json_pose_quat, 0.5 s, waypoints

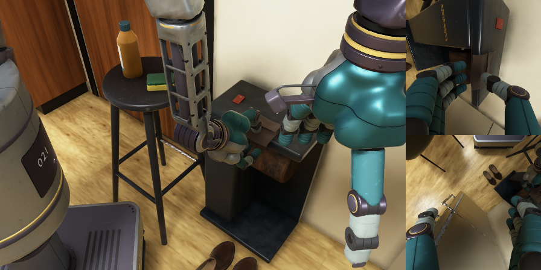R 740 -271 344, 0 0 -100, 0 100 0, 202, tips 0 -119 232, 37 116 235, 0 116 235, -37 116 235. L 732 190 6, 56 55 -62, 43 44 79, 39, tips 0 35 232, 37 -32 234, 0 -32 234, -37 -32 234. Camera 510 -606 781, 6 73 -68, 100 -9 -1
{"right": {"position": [0.740, -0.271, 0.344], "rotation": [0.001, 0.000, -1.000, 0.000], "gripper": 0.202, "thumb": [0.000, -0.119, 0.232], "index": [0.037, 0.116, 0.235], "middle": [0.000, 0.116, 0.235], "ring": [-0.037, 0.116, 0.235]}, "left": {"position": [0.732, 0.190, 0.006], "rotation": [0.170, 0.344, 0.831, 0.403], "gripper": 0.039, "thumb": [0.000, 0.035, 0.232], "index": [0.037, -0.032, 0.234], "middle": [0.000, -0.032, 0.234], "ring": [-0.037, -0.032, 0.234]}}

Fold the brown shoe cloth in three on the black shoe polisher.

{"right": {"rotation": [0.000, 0.000, -1.000, 0.000]}, "left": {"position": [0.733, 0.195, 0.006], "rotation": [0.168, 0.344, 0.829, 0.407], "gripper": 0.045, "thumb": [0.000, 0.038, 0.232], "index": [0.037, -0.035, 0.234], "middle": [0.000, -0.035, 0.234], "ring": [-0.037, -0.035, 0.234]}}
